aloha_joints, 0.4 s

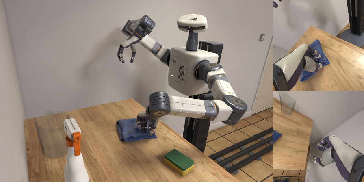R joints 124 18 -86 99 -92 101 -89, 489 -7 267, 0 0 -100, 97 -23 0, 32, tips 15 23 125, 21 70 125, 4 70 125, -13 71 122, -28 73 109. L joints 71 60 -60 78 117 -96 -81, 523 344 29, -1 -4 -100, 19 98 -4, 6, tips 15 -36 124, 22 -56 126, 4 -58 125, -13 -55 122, -30 -58 110. Torso joints 627. Camera 915 981 521, -41 -83 -38, -90 43 4
[1.237, 1.046, -1.055, 1.354, 2.050, -1.676, -1.411, 0.06, 0.015, -0.036, 0.124, 0.022, -0.056, 0.126, 0.004, -0.058, 0.125, -0.013, -0.055, 0.122, -0.030, -0.058, 0.110, 2.173, 0.311, -1.502, 1.727, -1.609, 1.770, -1.547, 0.33, 0.015, 0.023, 0.125, 0.021, 0.070, 0.125, 0.004, 0.070, 0.125, -0.013, 0.071, 0.122, -0.028, 0.073, 0.109, 0.627]

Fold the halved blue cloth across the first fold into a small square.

[1.210, 1.042, -1.033, 1.282, 2.110, -1.696, -1.472, 0.39, 0.015, -0.023, 0.124, 0.021, -0.076, 0.124, 0.004, -0.076, 0.125, -0.012, -0.071, 0.121, -0.027, -0.072, 0.109, 2.173, 0.311, -1.502, 1.727, -1.609, 1.770, -1.547, 0.34, 0.015, 0.023, 0.125, 0.021, 0.071, 0.125, 0.004, 0.070, 0.125, -0.013, 0.071, 0.122, -0.028, 0.073, 0.109, 0.627]
